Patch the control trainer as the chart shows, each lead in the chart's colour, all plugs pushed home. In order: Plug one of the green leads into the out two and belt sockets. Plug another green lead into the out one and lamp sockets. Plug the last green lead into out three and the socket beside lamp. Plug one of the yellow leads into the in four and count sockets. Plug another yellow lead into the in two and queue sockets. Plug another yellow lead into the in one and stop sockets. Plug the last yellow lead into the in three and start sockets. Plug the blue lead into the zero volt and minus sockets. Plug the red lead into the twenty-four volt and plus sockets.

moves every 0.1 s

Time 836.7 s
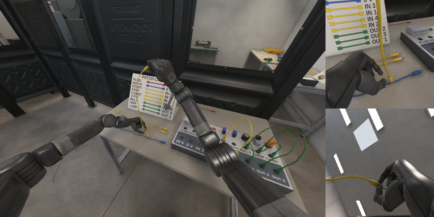C537 R483535375421470553494417444001t516534607i519556609m507545563r490543556l478542551e554597301 L470632363556582485463508407003t516466623i516440624m506456573r490460565l478461559e392588283 E500534

L515502493
L508500496
hold
hold
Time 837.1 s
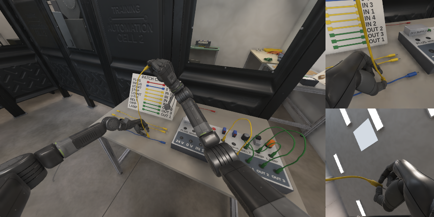C537 R483535375421470553494417444001t516534607i519556609m507545563r490543556l478542551e554597301 L474633362556581485464508407009t515470625i516436626m506456574r490460566l478461560e392589283 E500534

hold
hold
hold
hold
L500499499t500497500i500503500
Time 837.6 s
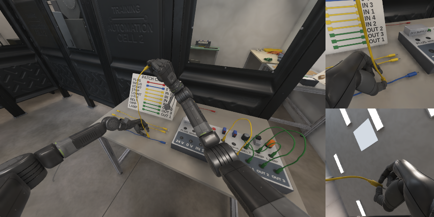C537 R483535375421470553494417444001t516534607i519556609m507545563r490543556l478542551e554597301 L474633362556581485464508407009t515471625i516436626m506456574r490460566l478461560e392589283 E500534

Lt500494500i500505500
Lt500494500i500506500
Lt500494500i500506500
Lt500495500i501506500
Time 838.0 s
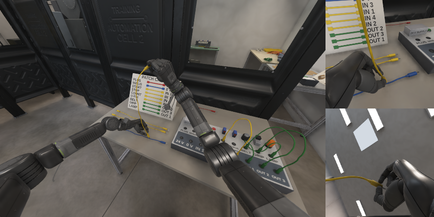C537 R483535375421470553494417444001t516534607i519556609m507545563r490543556l478542551e554597301 L473633362556581485464508407000t515465625i516442626m506456574r490460566l478461560e392589283 E500534

Lt500495500i501506500
L501499498t500499499i500504499
Lt500495498i501506498m500500499r500500499l501500499
Lt501487496i502513496m500500497r500500497l501500497
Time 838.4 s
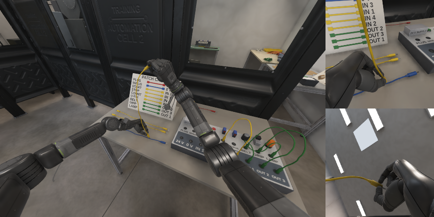C537 R483535375421470553494417444001t516534607i519556609m507545563r490543556l478542551e554597301 L473633362556581485464508407000t515464625i516445626m506456574r490460566l478461560e392589283 E500534

Rt504517489 Lt501484495i502515495
Lm500500497r500500497
Lm500500497r500500497l501500498
Lm500500497l501500498
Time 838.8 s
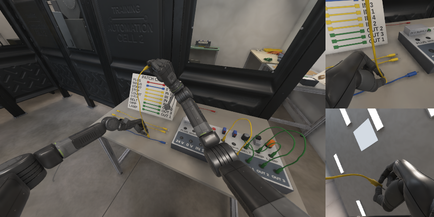C537 R483535375421470553494417444002t518533607i519556609m507545563r490543556l478542551e554597301 L473633362556581485464508407000t515462625i516446626m506456570r490460562l479461556e392589283 E500534

Lm500500497r500500497l501500498
Lm500500497r500500497l500500498
hold
Lm500500497r500499497l500500498
